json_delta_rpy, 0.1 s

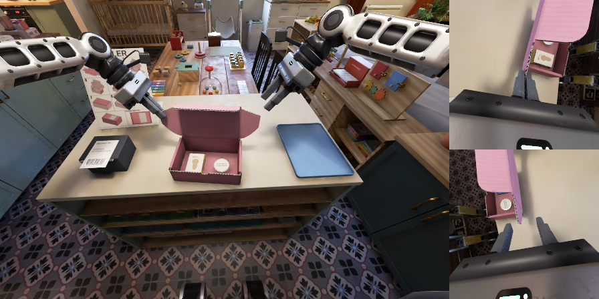R 535 -141 215, 0 55 -84, 100 -4 -3, 50. L 545 183 167, -5 -54 -84, -100 4 4, 2. Base. Camera 118 -3 477, 66 -2 -75, -3 -100 0

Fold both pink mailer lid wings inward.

{"right": {"position": {"x": -4.2, "y": 6.2, "z": -9.8}, "rotation": {"roll": 0.1, "pitch": 0.1, "yaw": -0.4}, "grip": 0.43}, "left": {"grip": 0.00}}
